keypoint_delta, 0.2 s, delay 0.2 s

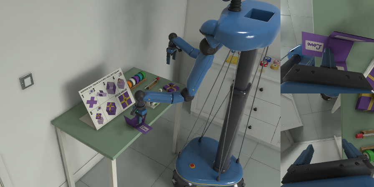R 286 1213 2256, 0 100 0, -56 0 -83, 94. L 6 1319 1546, 0 100 0, -73 0 68, 0. Base. Camera 1356, 1 57 82, 100 -1 0

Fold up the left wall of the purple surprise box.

R500500500 L498496501497501503504501497
